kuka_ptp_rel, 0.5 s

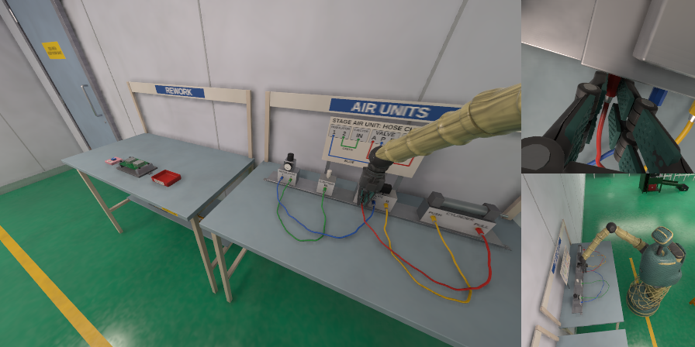R joints 132 14 12 88 -26 -45 26, 850 -257 65, 6 -1 -100, -17 -98 0, 14. Torso joints 581. Base. Camera 134 25 600, 81 24 -54, 28 -96 0

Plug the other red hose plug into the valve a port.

PTP_REL {A1 -0.38, A2 -0.04, A3 0.15, A4 -0.94, A5 0.18, A6 -0.54, A7 -0.30}
GRIP(0.3)
